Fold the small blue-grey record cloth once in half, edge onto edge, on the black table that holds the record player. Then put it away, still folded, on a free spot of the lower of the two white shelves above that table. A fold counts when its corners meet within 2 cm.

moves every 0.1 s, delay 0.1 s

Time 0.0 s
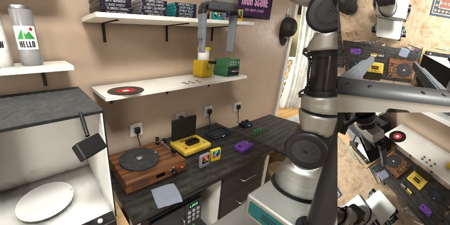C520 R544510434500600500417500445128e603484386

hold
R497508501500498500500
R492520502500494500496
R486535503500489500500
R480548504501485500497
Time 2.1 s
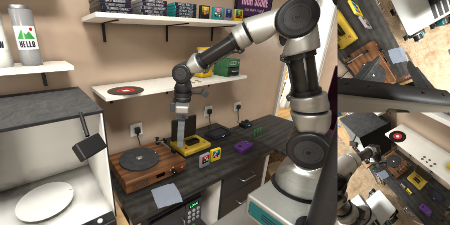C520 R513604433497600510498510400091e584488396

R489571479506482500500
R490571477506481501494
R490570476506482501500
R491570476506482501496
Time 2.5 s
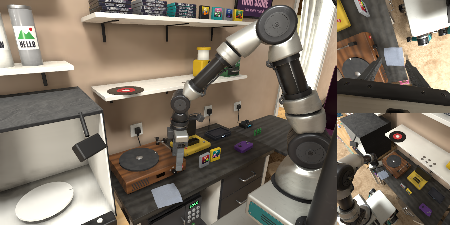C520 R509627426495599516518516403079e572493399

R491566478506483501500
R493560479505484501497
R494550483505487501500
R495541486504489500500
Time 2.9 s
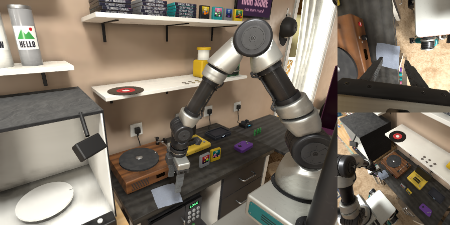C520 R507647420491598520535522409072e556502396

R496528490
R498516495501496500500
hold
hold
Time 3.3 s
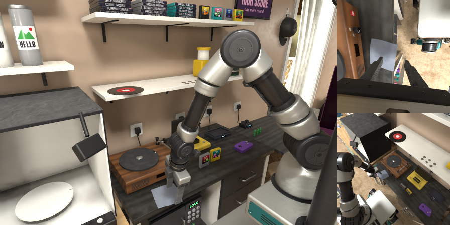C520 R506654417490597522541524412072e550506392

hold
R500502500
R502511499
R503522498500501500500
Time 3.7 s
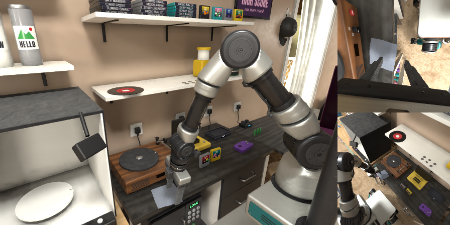C520 R506655417490597522541524412072e549506391

R504528498
R503527498
R502523499
R501519500
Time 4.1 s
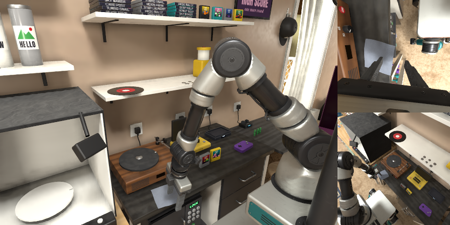C520 R507664417490597522540524411072e542512388

R500516501501501500500
R499514501
hold
R500505500500500500500
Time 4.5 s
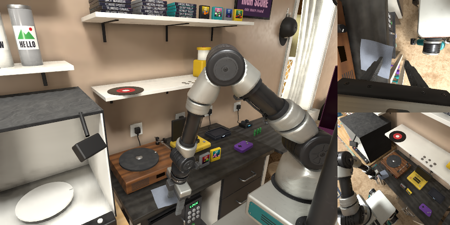C520 R507669417491597522539524411072e538517385

hold
hold
hold
R500502500
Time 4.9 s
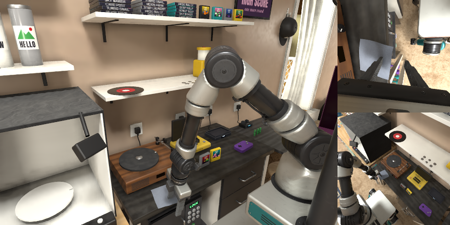C520 R507669417490597522539524411072e538517385

R500503500
hold
hold
hold
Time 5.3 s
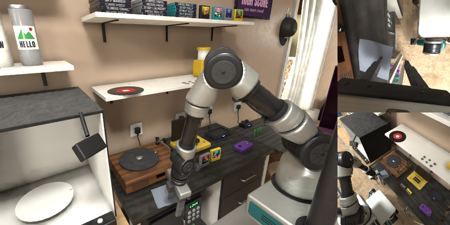C520 R507670417490597522539524411072e538517385

hold
R500502500
R500503500
hold
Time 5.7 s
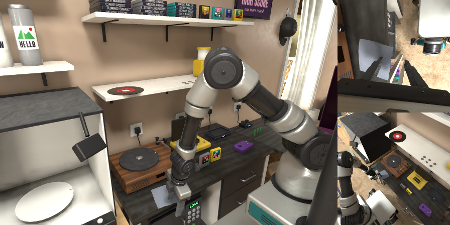C520 R507670417490597523539525411072e537518384

R500503500
hold
hold
hold
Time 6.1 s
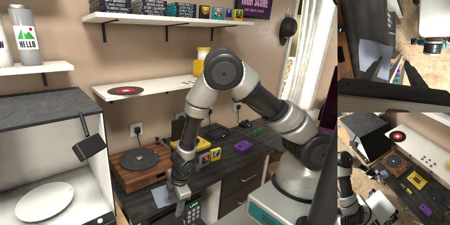C520 R507670417490597523539525411072e537518383

Re498502499
hold
R500503500e498503496
Re498503497
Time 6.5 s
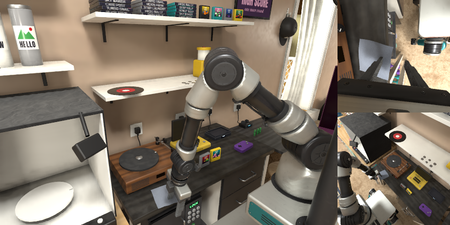C520 R507670417490597523539525411072e537518382

hold
Re498503498
hold
Re498503498
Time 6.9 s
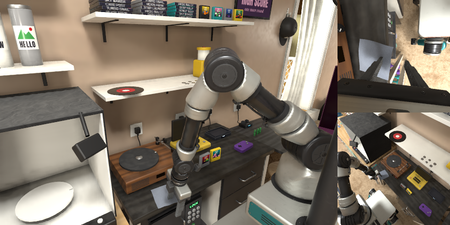C520 R507670417490597523539525411072e537518380

hold
Re498503497
hold
Re497503495
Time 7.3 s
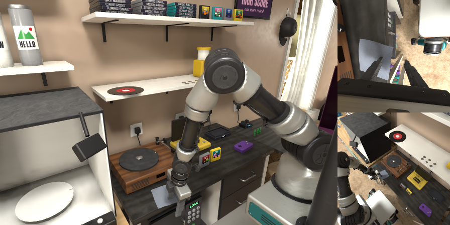C520 R507670417490597523539525411072e537519378

R501504500502499501500
R501505499505498502500
R501506499510497504500
R501507498513496506500
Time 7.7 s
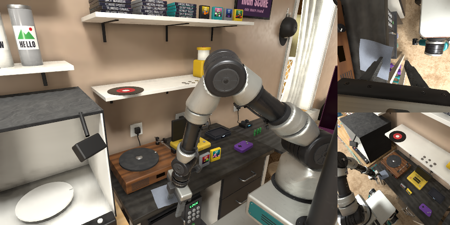C520 R507670417487595528540531413072e536520372

R501508498514496507500
R501508498515496507500
R501507499515496507500
R501507499515496507500
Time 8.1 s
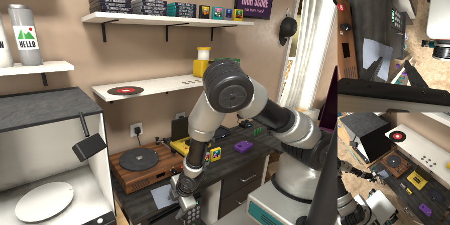C520 R507672417478588543540548422073e535527357

R501507499515495508500
R501507500515495508500
R501507500515495508500
R500507501515496508500
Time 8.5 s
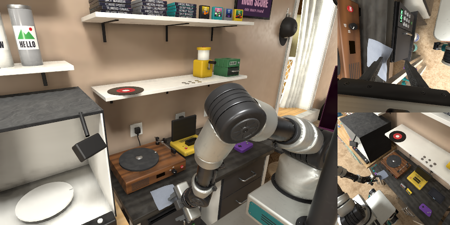C520 R507673417468576556538565434073e535539341

R499506501515496509500
R499506501514496509500
R499505500512496508500
R499503500510497506500
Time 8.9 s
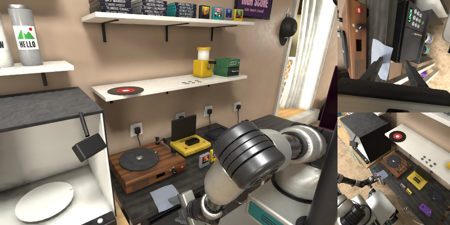C520 R507675418458562566533578447072e539554327

R498498501509498505500
R498494502508499505500
R498493502
hold
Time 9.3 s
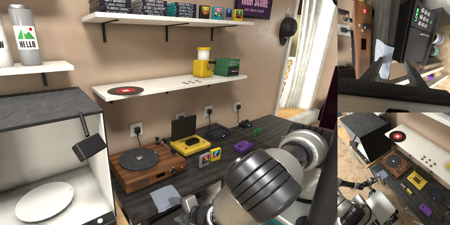C520 R506673418454554571529584455072e543561320

hold
R500499501
hold
hold
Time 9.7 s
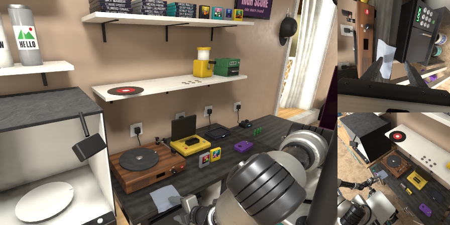C520 R506673418453553571529585456072e543561320

hold
hold
R499500500
R495497504501500500500
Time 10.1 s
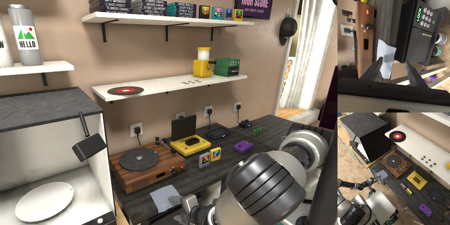C520 R506673418453553571529585456072e543561320

R489493507502500501495
R486490510
R485489510502500502493
R490487507
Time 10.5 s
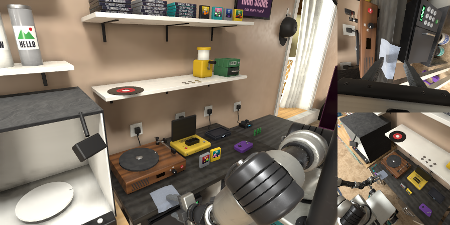C520 R502670421453551572528586457060e542561321

R494486504
R499488500
R501491498
R502493496
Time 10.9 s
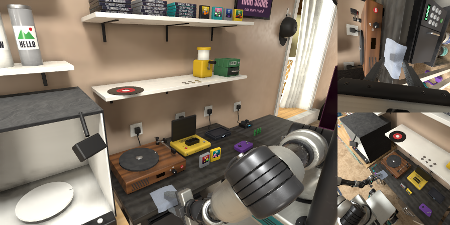C520 R501666422453550572527586458060e543558321

R503494495
R504495494
R504497494501500500490e503493498
R504500494e501496500
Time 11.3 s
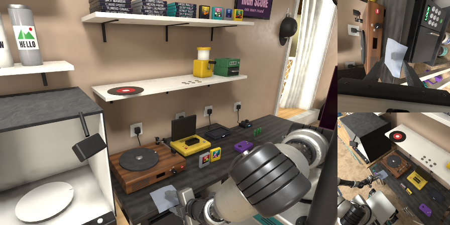C520 R502665420452550572527587458056e545556320

R504503494500500500473e501498499
R504506494e501502498
R504507495e498502501
Re497502503
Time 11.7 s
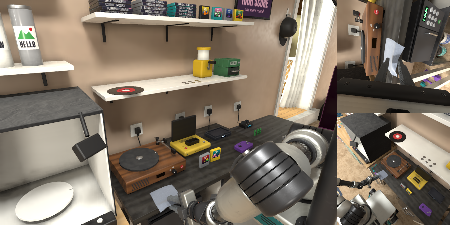C520 R503666418452550572527587458029e545556320

hold
hold
R500500499500500500479
R500500500
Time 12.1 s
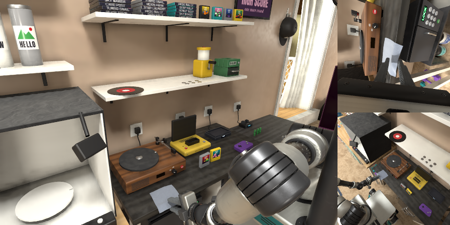C520 R504667418452550572527587458014e544556321

hold
hold
R500500500500500500494
R500499500
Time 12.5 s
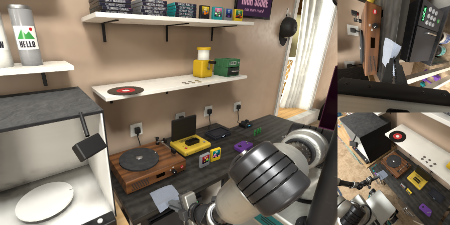C520 R504667418452550572527587458002e544556321

R499498500500500499500
R498493502496500497500
R496487505492500494500
R492478512487500492500
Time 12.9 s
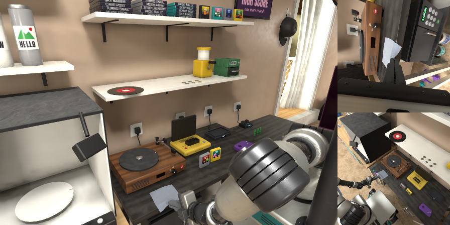C520 R503665418454553571529585455002e543551323

R489473518485500490500
R490477517488500492500
R494486511
R498494504
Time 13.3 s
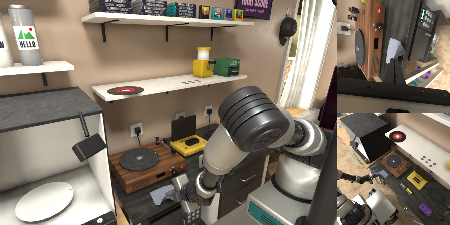C520 R500658423459567563537575444002e541533338

hold
hold
hold
R499499503497500498500
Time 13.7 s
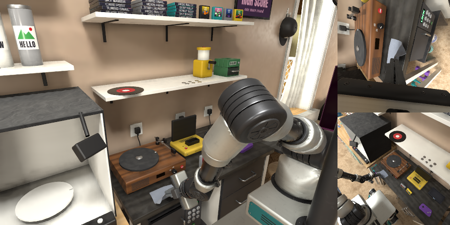C520 R500657423459567562537574444002e541532339

R498498507493500496500
R496496511490500494500
R496496513488500493500
R495496513487500492500
